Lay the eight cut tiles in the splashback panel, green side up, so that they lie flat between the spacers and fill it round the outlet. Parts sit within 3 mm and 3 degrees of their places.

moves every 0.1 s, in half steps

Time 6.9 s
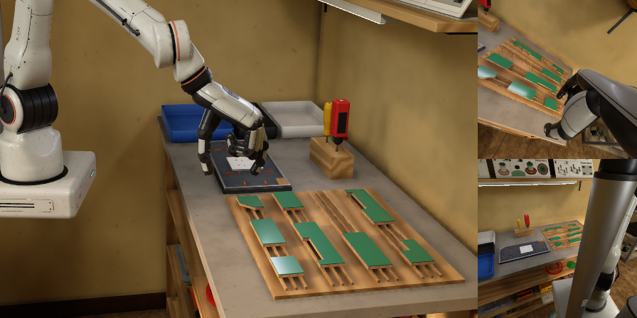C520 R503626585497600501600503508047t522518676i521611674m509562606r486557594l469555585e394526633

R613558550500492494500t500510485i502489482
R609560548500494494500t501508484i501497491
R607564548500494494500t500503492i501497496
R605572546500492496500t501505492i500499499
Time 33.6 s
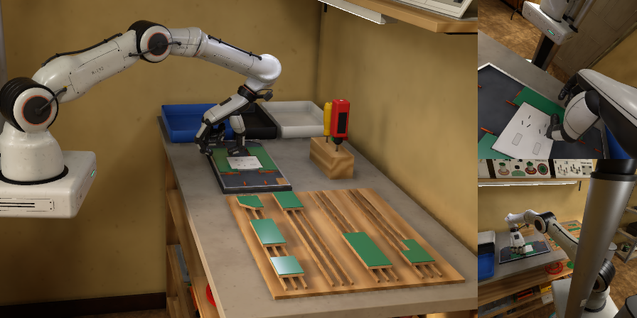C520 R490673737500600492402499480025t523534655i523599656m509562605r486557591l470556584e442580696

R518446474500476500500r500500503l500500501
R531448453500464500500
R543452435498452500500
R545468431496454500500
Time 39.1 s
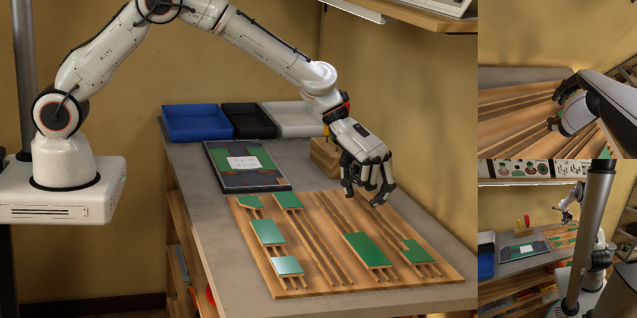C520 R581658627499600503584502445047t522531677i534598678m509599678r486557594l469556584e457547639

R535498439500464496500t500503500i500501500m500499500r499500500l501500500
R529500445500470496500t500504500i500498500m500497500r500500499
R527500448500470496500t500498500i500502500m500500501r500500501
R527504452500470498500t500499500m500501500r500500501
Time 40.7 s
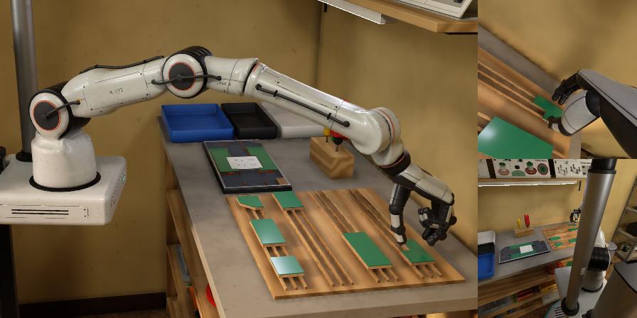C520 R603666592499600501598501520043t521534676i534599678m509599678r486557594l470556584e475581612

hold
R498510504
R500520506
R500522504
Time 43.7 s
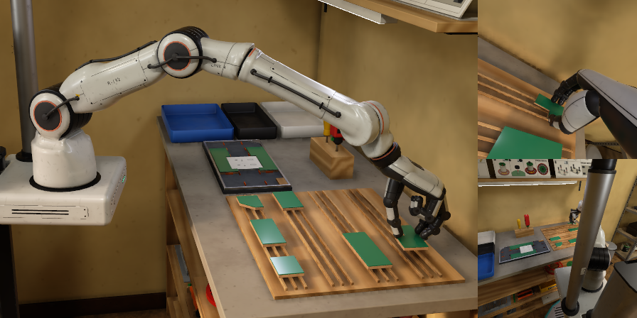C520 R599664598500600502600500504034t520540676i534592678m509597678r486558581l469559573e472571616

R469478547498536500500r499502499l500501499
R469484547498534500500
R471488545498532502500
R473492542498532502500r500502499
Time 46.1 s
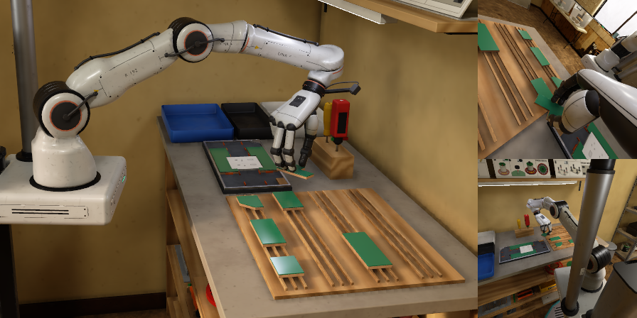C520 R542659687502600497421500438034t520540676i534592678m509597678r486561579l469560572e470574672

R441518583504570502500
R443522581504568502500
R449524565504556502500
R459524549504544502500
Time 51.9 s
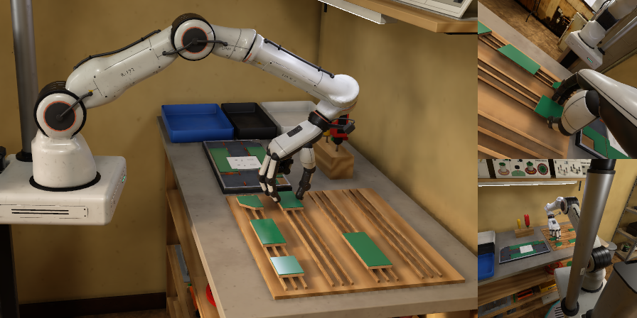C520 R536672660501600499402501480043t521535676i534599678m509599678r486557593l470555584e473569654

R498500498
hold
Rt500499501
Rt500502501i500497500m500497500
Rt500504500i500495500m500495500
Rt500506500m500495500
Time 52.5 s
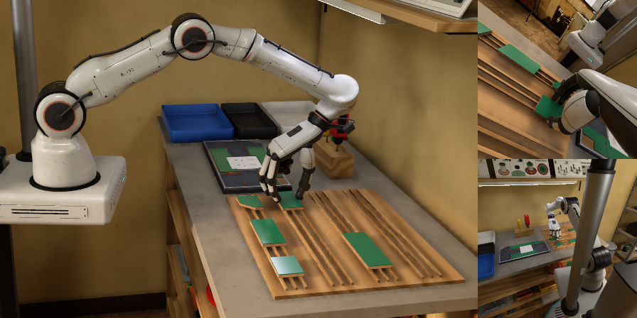C520 R536672660501600500402501480040t521535677i534597678m509597678r486557593l470555584e473569654

Rt500506500i500495500m500501500
Rt500505500i500495500m500501500
Rt500500499i500495500
Rt500502500i500499500m500499500
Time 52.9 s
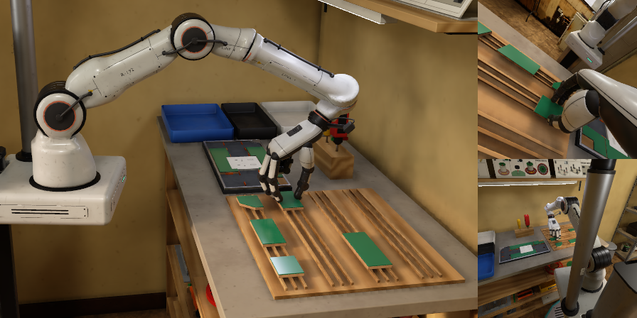C520 R536671660501600499402501480035t521539677i534592679m509598678r486557593l470555584e473569654

Rt500509498i499496499m500496499r500500499l500500499
Rt501516497i499493498m500492498r500500496l501500496
Rt502521494i498490497m500491497
Rr500500496l501501496
Rr500500496l501501496
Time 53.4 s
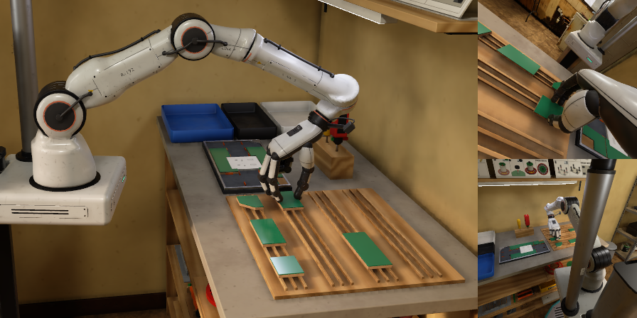C520 R536671660501600499402501480034t521539677i534592678m509596678r486557589l470556581e473569654

Rr500501496
Rr500501496l500501497
R498500498r500501496l500501497
R498486498
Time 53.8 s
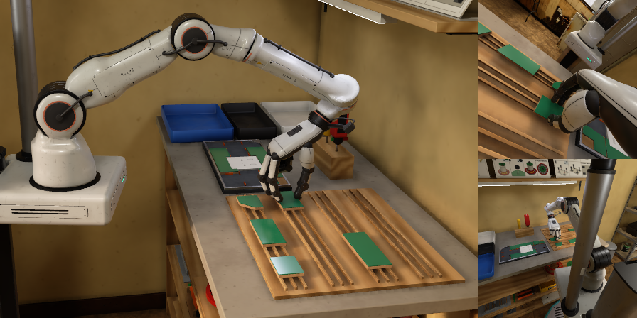C520 R536671660501600499402501480034t520540677i533592678m509596678r486558584l470557576e473569654

R496468502500500500500r500501496l500501497
R478456518
R457458539500502500500
R437466563500504500500r499502498l500501498
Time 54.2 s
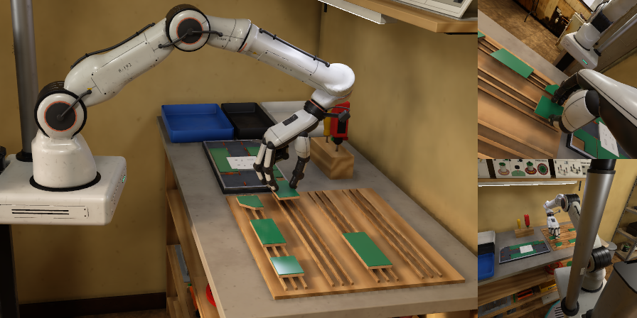C520 R532664664501600500402501481033t520540677i533592678m510597678r486559581l469558573e469562655

R425476577
R417486583500504502500
R415494581500506502500
R415502579500506504500
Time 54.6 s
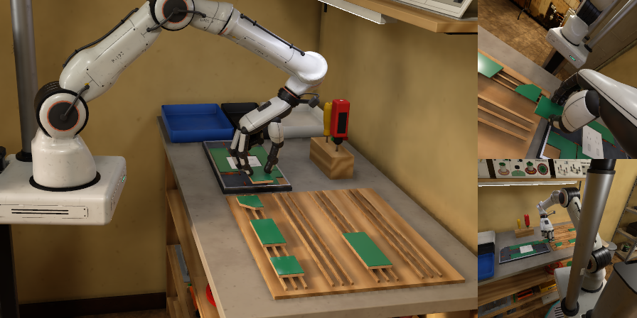C520 R515661682502600498401501484033t519540677i533592678m510597678r486560580l469559572e458552662

R421508573502504504500
R437520559
R451526543502502502500
R470528523
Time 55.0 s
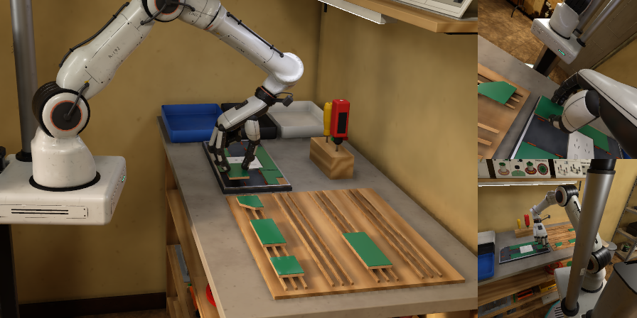C520 R501666696501600498401500486033t519540677i533592678m510597678r486560580l469559572e453549667

R490522506
R500512498
R500504498
hold
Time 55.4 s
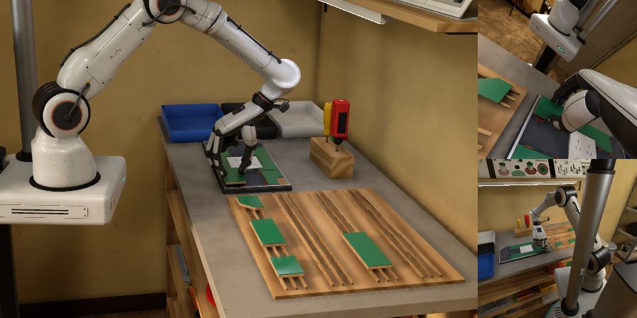C520 R499669697500600498401500486033t519540677i533592678m510597678r486560580l469559572e454550668

hold
R500500498
R500502498
R500504498
R498504498
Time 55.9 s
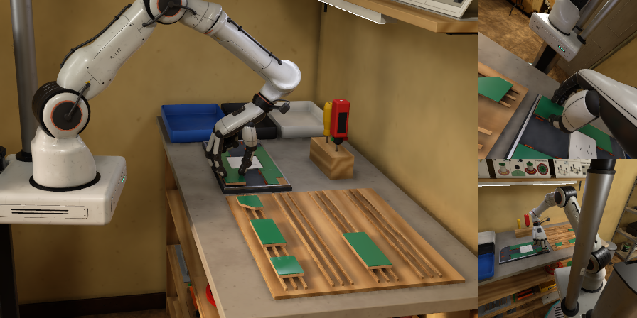C520 R500670697500600499401500486033t519540677i533592678m510597678r486560580l469559572e454551668

R498504498
R498504498
hold
hold
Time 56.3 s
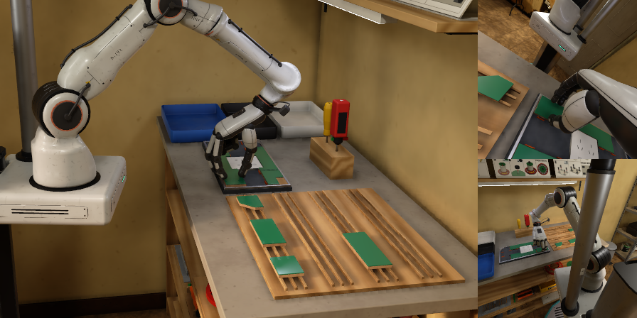C520 R500671697500600499401500487033t519540677i533592678m510597678r486560580l469559572e455551668

hold
R498502498
R498506498502500500500
hold
hold
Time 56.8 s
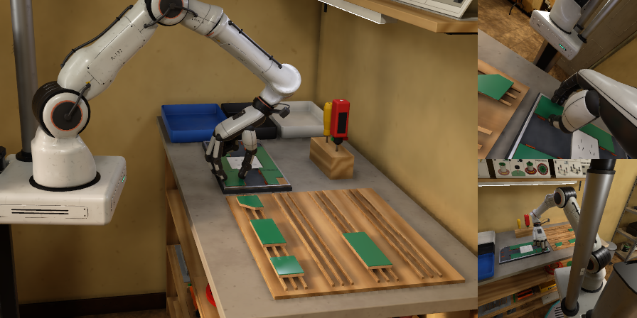C520 R500672697500600499401500487033t520540677i533592678m510597678r486560580l469559572e455552668

hold
R498498498t503518496i499492498m499491497r500501501l500500501
Rt503510498i500497499m499494498r500499505l501498505
Rt502500499i500502499m499498499r500497512l501497510
Rt502497500i500504500m500499500r500499508l501498506
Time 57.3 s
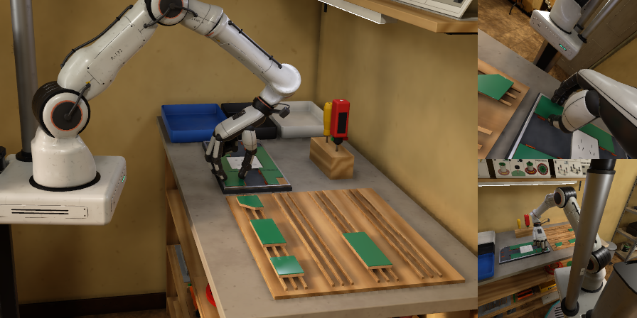C520 R500672697500600499401500487034t520540677i533592678m509597678r486559585l469557577e455552668

Rm500499499r500499504l500499503
Rt501497500r500500503l500500502
R498490498t500499500r500498504
R498474496r500500503
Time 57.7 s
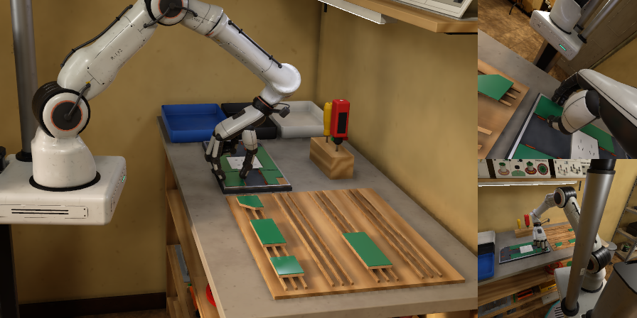C520 R500672697500600499401500487038t522537677i533596678m509596677r486557592l469556582e455551668

R504462478r500500502l501500502
R509458450l501500502
R517460418500498500500
R524466390l501499501
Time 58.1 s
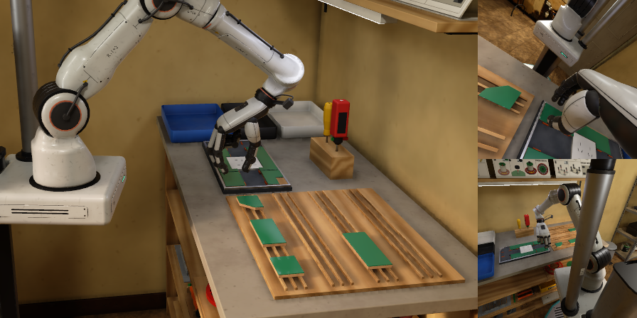C520 R502663687500600500401500486038t521537677i533596678m509596677r486557594l470556584e452547663

R528474373498498500500
R526484368498496500500
R526492370
R528496371496498500500
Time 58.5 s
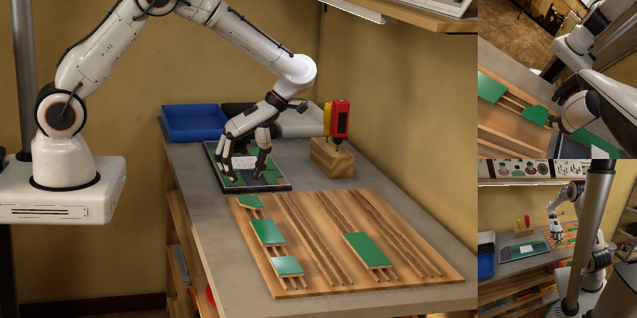C520 R508659659501600501401501484038t521537677i533596678m509596677r486557594l470555584e452544651

R530502371496498500500
R534504369496496500500
R536506369
R532510375498496498500
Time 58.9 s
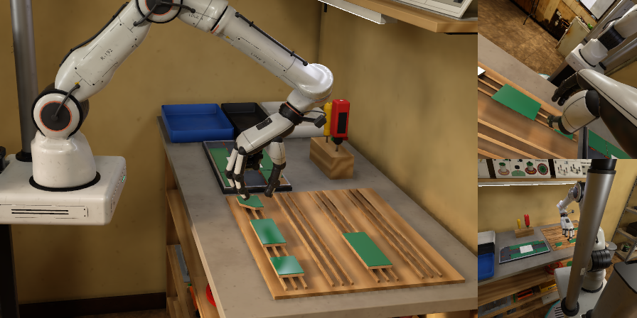C520 R516660632500600501402500482038t521537677i533596678m509596677r486557594l470555584e457547641

R526516390
R520520412496498498500
R513522442496498498500
R507522466
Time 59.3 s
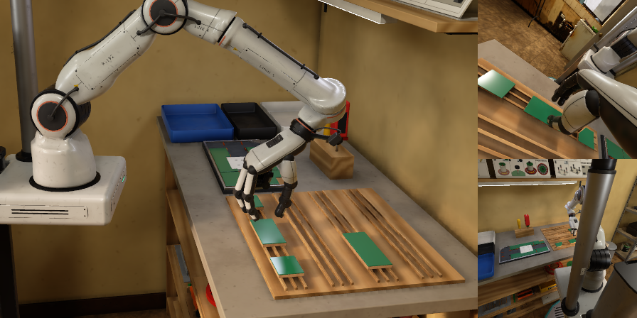C520 R521664612501600501402501480038t521537677i533596678m509596677r486557594l470555584e461551633

R504518484
hold
hold
hold
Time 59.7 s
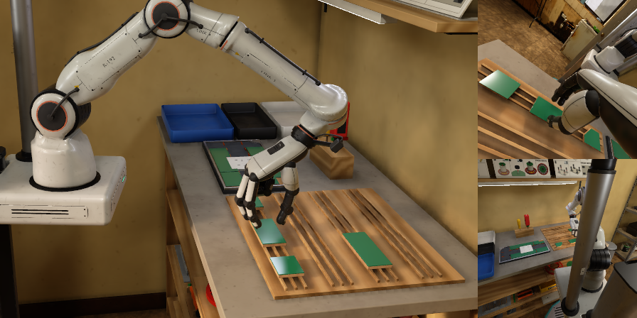C520 R522666610501600500402501480038t521537677i533596678m509596677r486557594l470555584e462553632

hold
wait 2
R498498502
hold
hold
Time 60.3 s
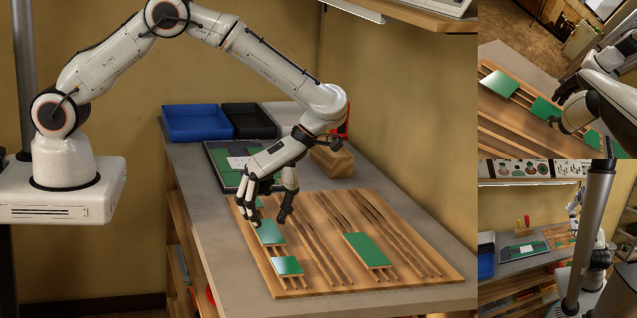C520 R522666610501600500402501480038t521537677i533596678m509596677r486557594l470555584e462552632

hold
R498516498t500497500i500503500m500503500
R498530498
R496526500
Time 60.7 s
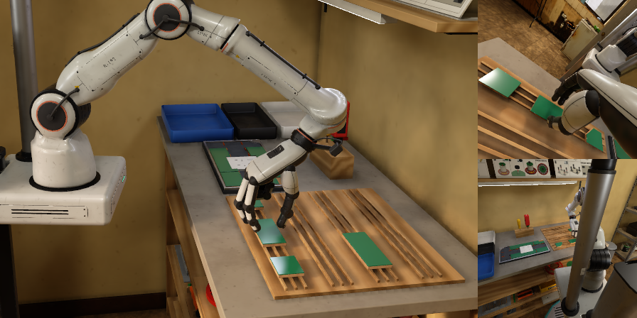C520 R522670610501600500402501480042t521535677i533598678m509598677r486557594l470555584e464554632

R498512500
R498502500
R498500500
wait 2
Rt500506500i500495500m500496500
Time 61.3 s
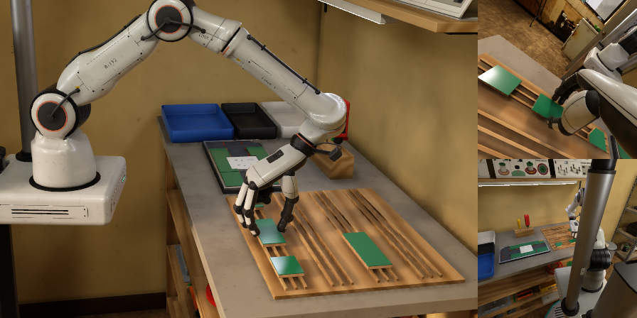C520 R522672610501600500402501480043t521534677i533599678m509599677r486557594l470555584e464554632

hold
Ri500495500m500496500
Rt500505500i500494500m500501500
Rt500505500i500494500m500501500
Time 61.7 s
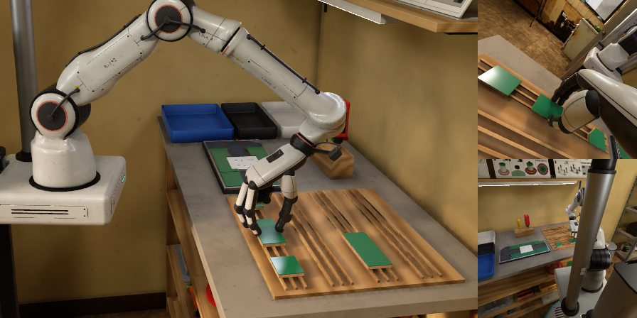C520 R522672610501600500402501480035t521539677i533594678m509596678r486557594l470555584e464554632

Rt500500499i500494500
Rt500502499i500498499m500499500
Rt501509498i500495498m500496499r500500498l500501499
Rt501517496i499492497m500493498r500500496l501500496
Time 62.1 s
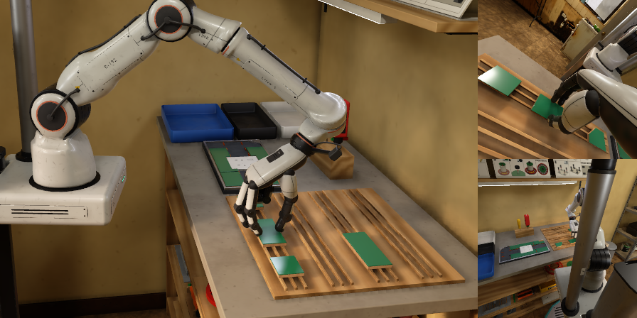C520 R522671610501600499402501480034t521539677i534592678m509596678r486557593l470555584e464555632

Rt502521495i499489497m499491497r500500496l501501496
Rr500500496l501501496
Rr500500496l501501496
Rr500500496
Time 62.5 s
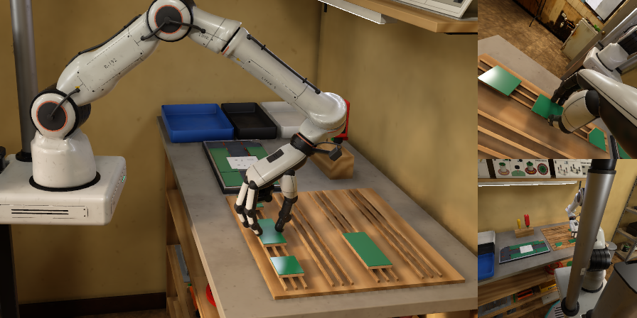C520 R522671610501600500402501480034t521539677i534592678m509596678r486557588l470557579e464554632

Rr500501496l500501497
Rr500501496l500501497
hold
R498492500r499501496l500501497
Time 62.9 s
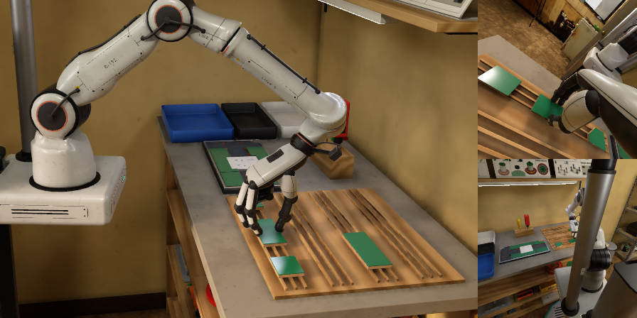C520 R522671610501600500402501480034t521539677i534592678m509596678r486558583l470558575e464554632

R498476500500500500500
R496460514
R497452538m500491497r500502498l500501499
R493458570500502500500
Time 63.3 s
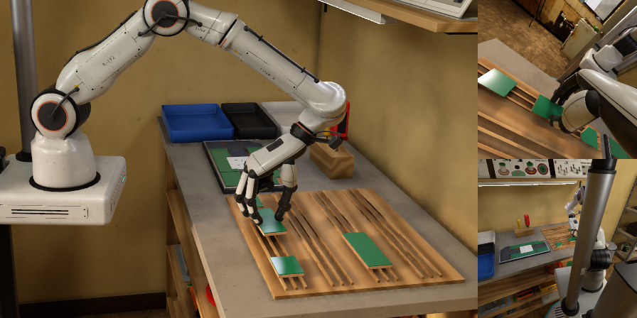C520 R521664614501600500402501480033t520539677i534592678m509596678r486559581l469559573e461551634

R490468596
R488476616500502502500
R488480626500504502500
R490486622
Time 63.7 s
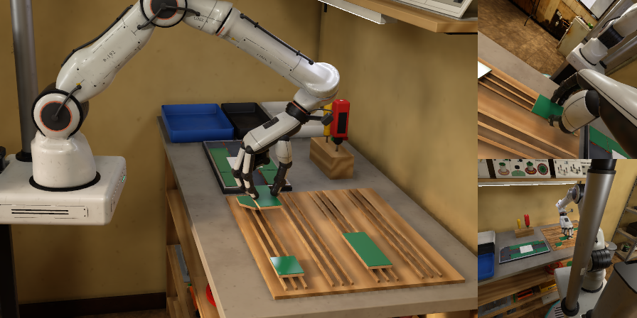C520 R519659638501600498402501482033t520540677i534591678m509597678r486560580l469559572e459548644

R490492620502504500500
R490498622
R488502620
R488504618504504500500
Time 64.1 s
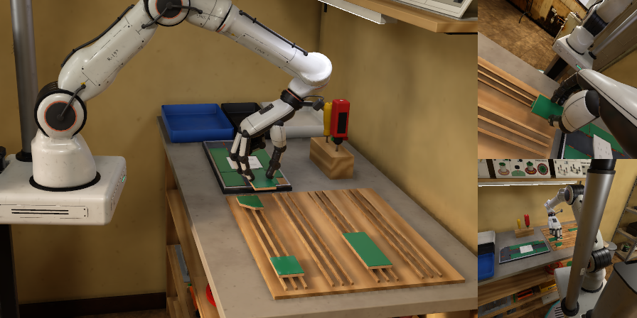C520 R517658665501600498401500484033t520540677i534591678m509597678r486560580l469559572e458550655

R490506620
R492510614502502500500
R490516612502504500500
R492524598504504500500
